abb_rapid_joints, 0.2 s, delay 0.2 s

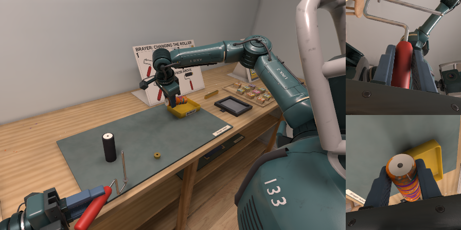R joints 120 34 -124 82 -82 92 -27, 538 -302 915, 3 -39 -92, 91 -36 18, 35. L joints 47 47 -48 83 153 -90 5, 418 147 904, -41 -91 2, 3 1 100, 24. Torso joints 255. Base. Camera 160 284 1301, 44 -72 -54, -82 -56 7
T_ROB_R: MoveAbsJ [120.2,34.0,-123.9,81.8,-81.9,91.9,-27.2], vmax, fine, tool0;
T_ROB_R: g_MoveTo 35.1;
T_ROB_L: MoveAbsJ [47.5,46.6,-48.0,82.6,152.9,-89.9,5.0], vmax, fine, tool0;
T_ROB_L: g_MoveTo 24.1;
Set_torso [255.1];
Set_base [0.0,0.0,0.0];

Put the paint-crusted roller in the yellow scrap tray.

T_ROB_R: MoveAbsJ [113.6,31.1,-127.1,65.4,-83.4,96.5,-49.2], vmax, fine, tool0;
T_ROB_R: g_MoveTo 23.5;
T_ROB_L: MoveAbsJ [47.4,46.7,-48.0,82.6,152.9,-89.9,5.0], vmax, fine, tool0;
T_ROB_L: g_MoveTo 8.7;
